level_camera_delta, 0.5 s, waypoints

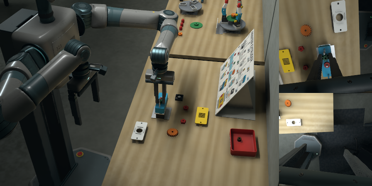R -241 970 1113, 0 100 0, -40 0 -92, 128. L 43 1225 1456, 0 100 0, -98 0 22, 22. Base. Camera 1333, -3 63 78, 100 5 0

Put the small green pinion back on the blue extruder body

R499500500500500500500 L500510500501499500488 B500500500
